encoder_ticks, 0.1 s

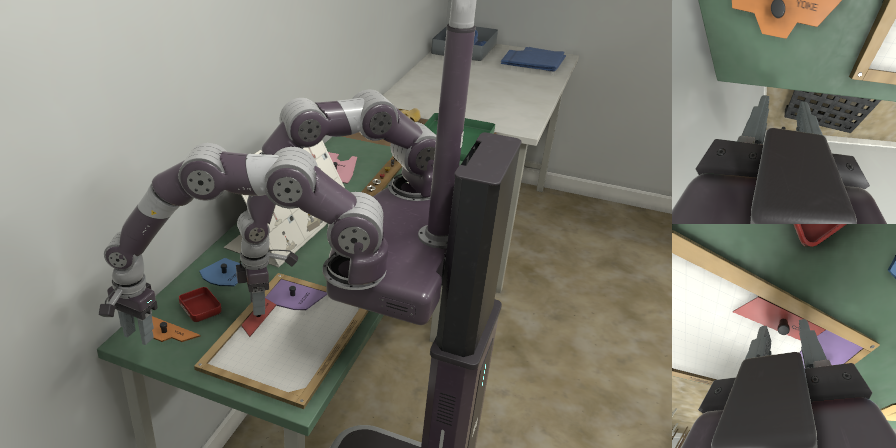R joints -44 49 27 84 0 20 6, 354 99 48, 0 0 -100, 62 -79 0, 42. L joints 20 52 25 66 0 37 -113, 513 351 91, 0 0 -100, -100 7 0, 42. Torso joints 805. Base. Camera -364 1255 1122, 34 -78 -53, -91 -41 1
1544,2609,2356,3001,2053,2272,2115,42,2270,2636,2329,2803,2045,2470,760,42,805,0,0,2048

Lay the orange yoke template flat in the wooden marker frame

1558,2556,2348,3033,2053,2301,2107,42,2252,2632,2332,2808,2044,2466,778,42,805,0,0,2048
